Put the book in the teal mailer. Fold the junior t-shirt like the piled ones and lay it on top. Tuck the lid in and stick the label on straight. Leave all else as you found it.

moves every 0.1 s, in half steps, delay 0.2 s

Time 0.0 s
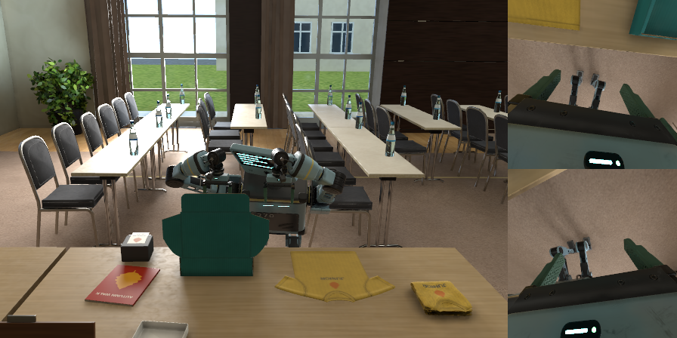C517 R458696756500600500401500511110e400678792 L532685721499600500401499511110e597667739

hold
R500496500 L500496500
R501490502e501490502 L501488502e500488503
R500480503e501478504 L500478503e500478507
R500470503e502470506 L500470503e500468507
R501462502e502462506 L500464500e500462510
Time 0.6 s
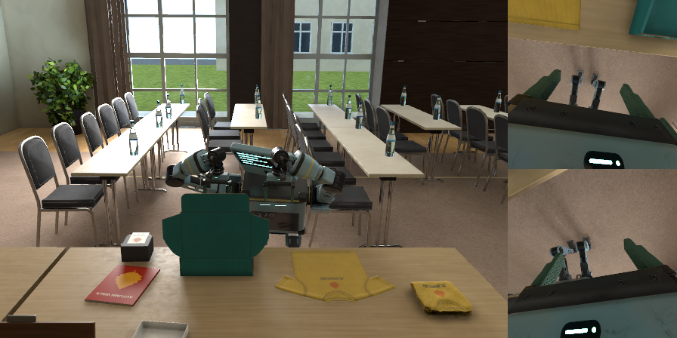C517 R458694756500600500401500511110e400677792 L532683721499600500401499511110e597666740

R500456500e505456507 L500456500e498456511
R500448500498500501500e506454505 L500448500498500501500e494454512
R500450500e505456504 L498450501e494458512
R500458500e503462505 L501458502e495460511
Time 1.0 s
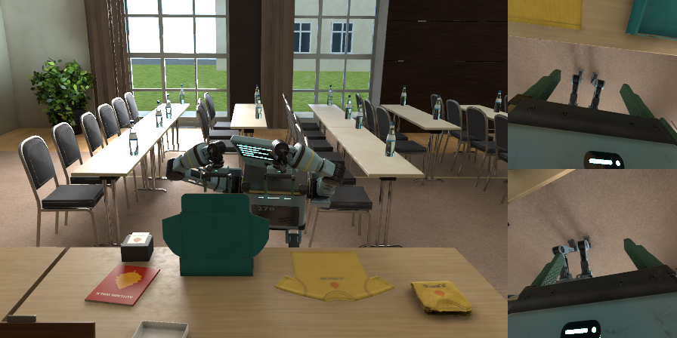C517 R458685757500600500401500511110e401669794 L532674722499600500401499511110e597657742

R500468500e501466504 L500468500e497466507
R500468500e501464504 L500468500e497464507
R500462500e502460506 L500462500e496460508
R500462500e502462506 L500462500e496460508
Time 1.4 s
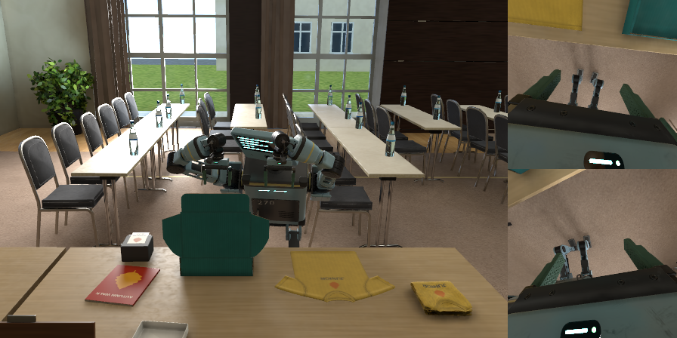C517 R459675757499600499401500511110e402660794 L532664722499600499401499511110e596648744

R500460500e503462505 L500460500e494460509
R499464498e502464503 L500464497e496464508
R499466498e501466504 L500466500e497464507
R500466500e501464504 L500466500e497462507
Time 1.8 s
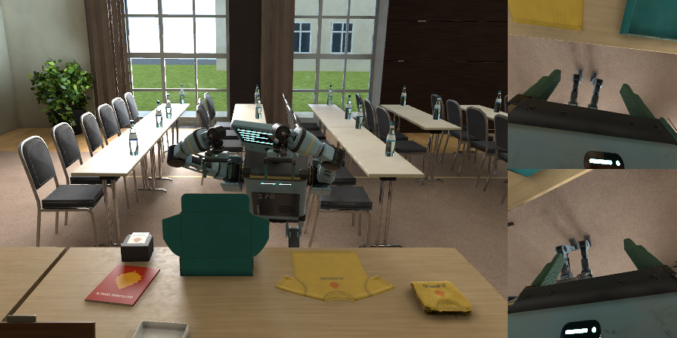C517 R458667757499600499401500511110e403651796 L532656722499600499401499511110e595639746

R500460500e503460505 L500460500e496460508
R500460500e503460505 L500460500e496462508
R500464500e502462503 L500464500e495462506
R500462500e502462503 L499464498e495462506
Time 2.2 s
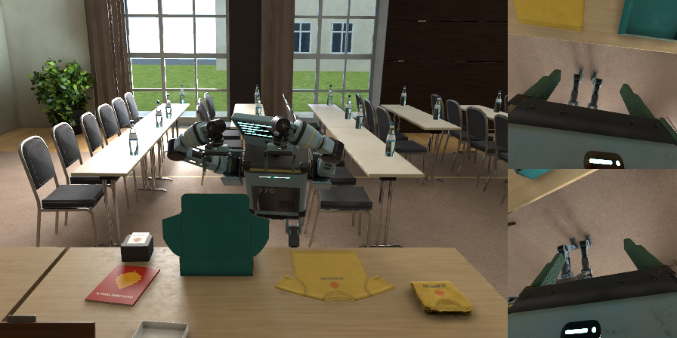C517 R458658757499600499401500511110e403643796 L532647722499600499401499511110e594631748

R502462499e501462504 L499462498e496460508
R500462500e501462504 L500462500e497460507
R500460500e502460506 L501460502e496460508
R500462500e503462505 L500462500e496464508
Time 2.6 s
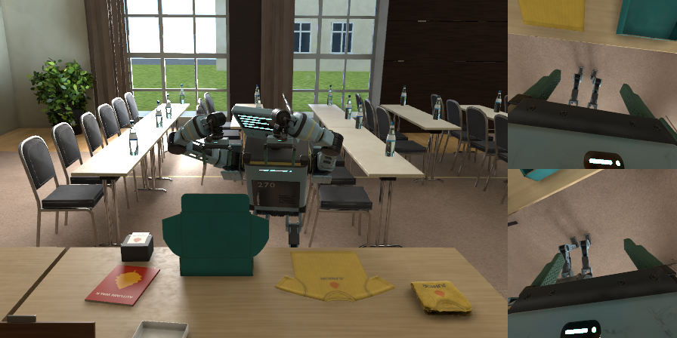C517 R459650757499600499401500511110e404634797 L531639722499600499401499511110e594623750

R500466500e502466503 L502466499e496466505
R499466498e500466503 L502466499e496466505
R499464498e502464503 L500464500e496464505
R500464500e502464503 L500464500e495462506
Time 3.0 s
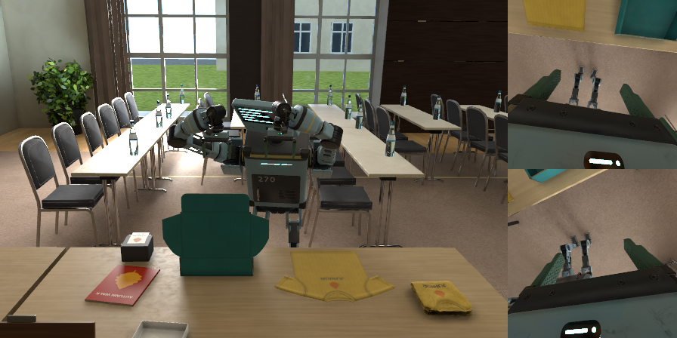C517 R458642757499600499401499511110e405626798 L532631722499600499401499511110e593615751

R500468500e501466504 L499468498e496464505
R500474500e499466506 L499476498e500466503
R500484497e498474504 L499486498502500499500e501476502
R500496497502500499500
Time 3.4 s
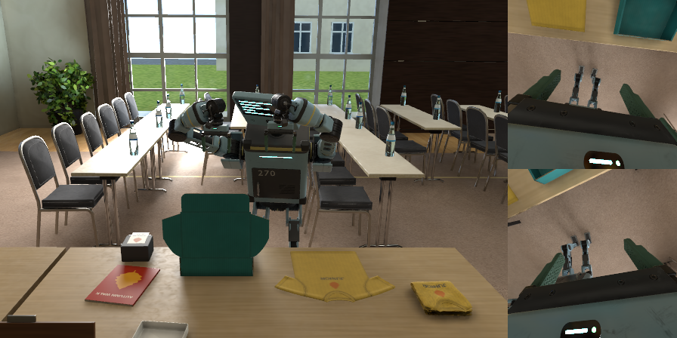C517 R458634757499600499401500511110e405618799 L532623721499600499401499511110e592607752

hold
L500500500
hold
hold
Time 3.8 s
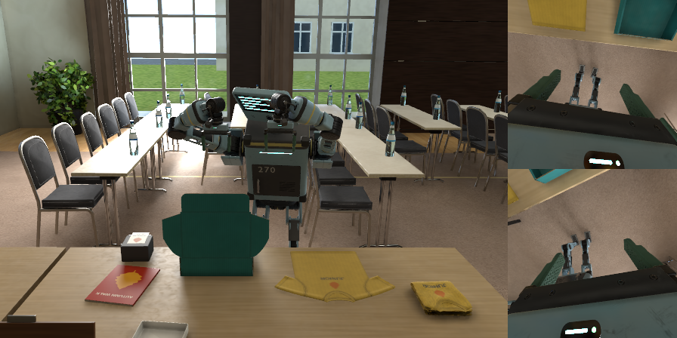C517 R458634756500600500401500511110e405615799 L531623721499600500401499511110e592604752

hold
B501499500
B502496501
B504493502
B507489502
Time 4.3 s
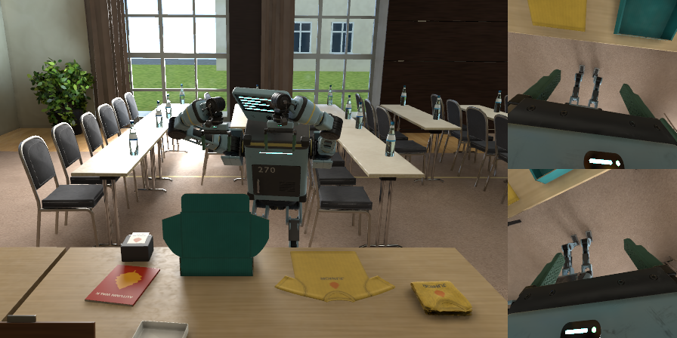C517 R458633756500600500401500511110e405615799 L531623721499600500401499511110e592604752

B510486502
B511483503
B513480504
B515477505
